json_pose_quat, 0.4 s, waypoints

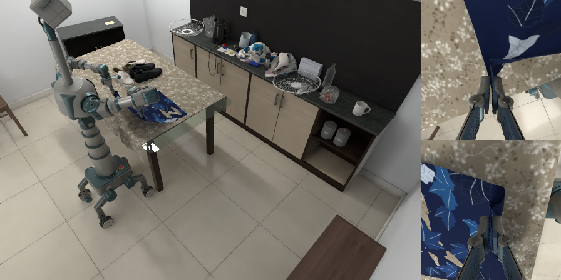R 350 -163 905, 12 0 -99, -99 1 -12, 2. L 351 253 904, 12 0 -99, -50 -86 -6, 2. Base. Camera -393 -1646 2235, 49 50 -71, 71 -70 0
{"right": {"position": [0.350, -0.163, 0.905], "rotation": [0.042, -0.704, 0.708, -0.044], "gripper": 0.002}, "left": {"position": [0.351, 0.253, 0.904], "rotation": [0.018, -0.964, 0.260, -0.056], "gripper": 0.002}, "base": [0.000, 0.000, 0.000]}

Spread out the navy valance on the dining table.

{"right": {"position": [0.275, -0.163, 0.828], "rotation": [-0.022, -0.705, 0.708, 0.017], "gripper": 0.003}, "left": {"position": [0.274, 0.253, 0.829], "rotation": [-0.007, -0.965, 0.260, 0.028], "gripper": 0.000}}
